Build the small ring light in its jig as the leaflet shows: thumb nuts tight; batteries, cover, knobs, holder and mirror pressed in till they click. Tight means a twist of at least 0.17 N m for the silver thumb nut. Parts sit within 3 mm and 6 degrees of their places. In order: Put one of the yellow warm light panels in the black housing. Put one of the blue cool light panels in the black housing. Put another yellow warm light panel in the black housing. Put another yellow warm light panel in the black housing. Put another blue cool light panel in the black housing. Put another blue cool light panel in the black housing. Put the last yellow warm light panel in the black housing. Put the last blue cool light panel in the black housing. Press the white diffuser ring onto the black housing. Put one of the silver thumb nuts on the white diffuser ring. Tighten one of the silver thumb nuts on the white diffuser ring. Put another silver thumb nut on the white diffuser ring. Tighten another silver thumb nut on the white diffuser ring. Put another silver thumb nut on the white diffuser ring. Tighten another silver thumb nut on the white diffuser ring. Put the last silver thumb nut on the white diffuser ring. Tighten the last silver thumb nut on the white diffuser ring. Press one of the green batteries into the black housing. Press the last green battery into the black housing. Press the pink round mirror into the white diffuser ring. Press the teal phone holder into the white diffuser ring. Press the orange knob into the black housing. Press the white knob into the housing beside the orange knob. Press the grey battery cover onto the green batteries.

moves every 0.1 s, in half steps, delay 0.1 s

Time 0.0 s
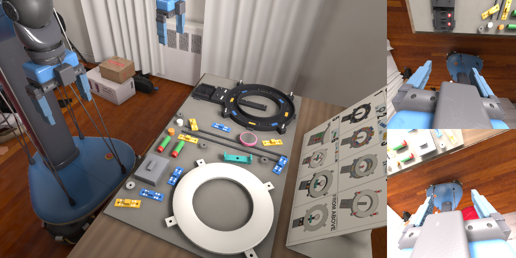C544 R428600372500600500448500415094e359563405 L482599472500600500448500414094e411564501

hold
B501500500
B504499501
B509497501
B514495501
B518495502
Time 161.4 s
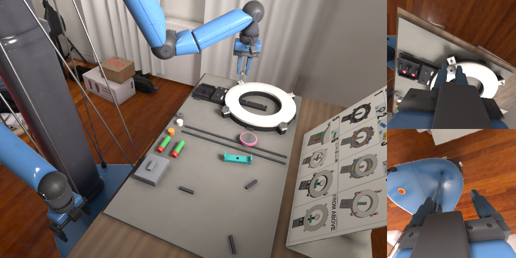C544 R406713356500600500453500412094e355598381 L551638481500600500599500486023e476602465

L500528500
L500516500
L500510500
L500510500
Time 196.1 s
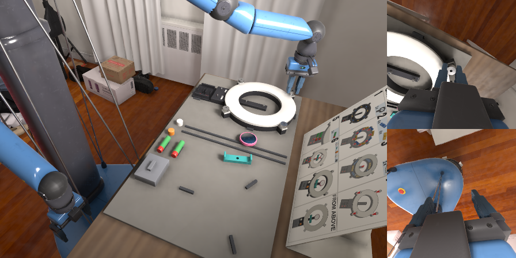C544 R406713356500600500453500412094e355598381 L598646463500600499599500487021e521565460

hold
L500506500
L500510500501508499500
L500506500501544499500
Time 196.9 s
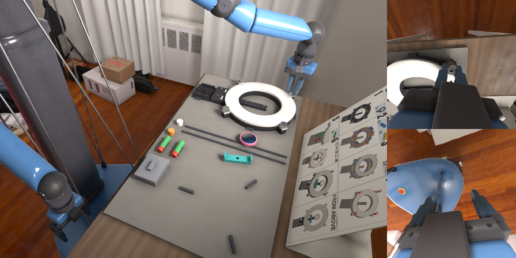C544 R406713356500600500453500412094e355598381 L598647462500600500574500432021e522564460

L501504499500602500500
L501502499500602500500
L501502499500604500500
L501502499500604500500
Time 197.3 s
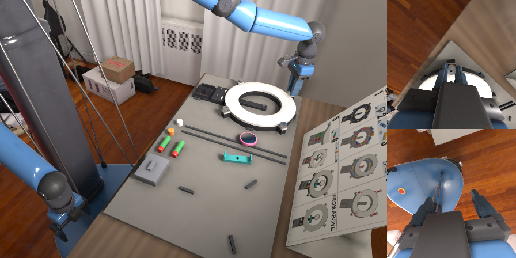C544 R406713356500600500453500412094e355598381 L598647462500600500515500401021e523563460

L501502499500602500500
L500502497500602500500
L500502497500604500500
L499502499500604500500
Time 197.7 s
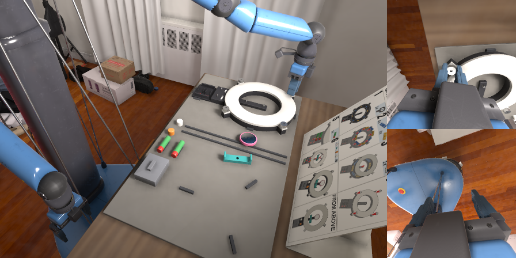C544 R406713356500600500453500412094e355598381 L598647462500600501433500426021e522563460

L499502499499602499500
L499502499500602500500
L499502499500602500500
L499502499500602500500
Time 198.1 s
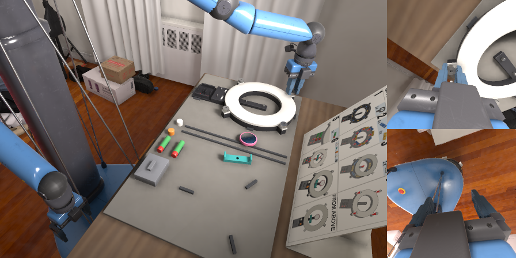C544 R406713356500600500453500412094e355598381 L598647462500600501400500495021e521565460

L499502499500604500500
L499502499500602500500
L499500499500602500500
L497500500500602500500
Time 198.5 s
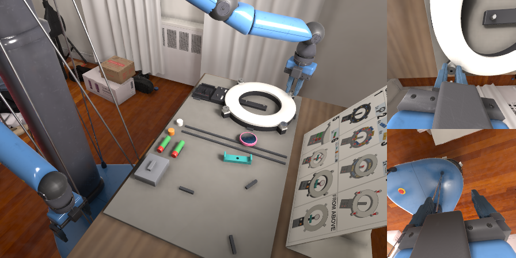C544 R406713356500600500453500412094e355598381 L598647462501600500425500566021e521566460

L499500501500596500514
L500500500500560500507
hold
hold
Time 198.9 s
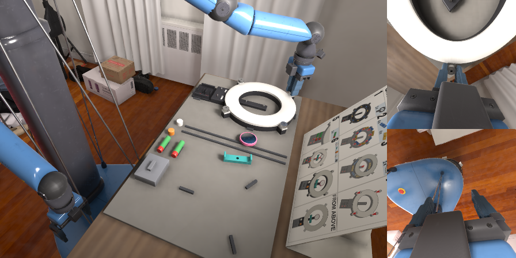C544 R406713356500600500453500412094e355598381 L598647462501600500471500596021e521566460

L500500500
hold
L500500500500492500505
L500498500500454500500
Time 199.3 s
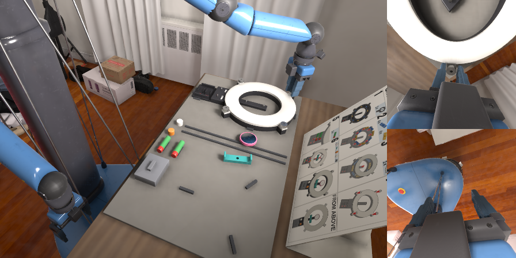C544 R406713356500600500453500412094e355598381 L598647462501600500472500596028e521566460

L500498500500414500500
L499500499500396500500
L501498499500394500500
L501498499500392500500
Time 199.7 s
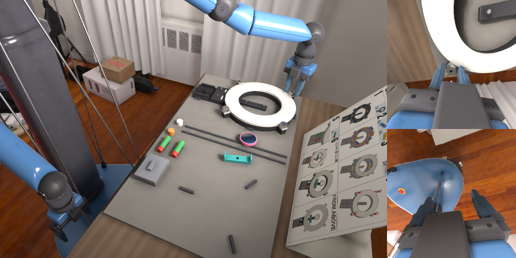C544 R406713356500600500453500412094e355598381 L598647462500600500420500559033e521566460

L500498500500392500500
L500500500500392500500
L500500500500392500500
L500500500500394500500
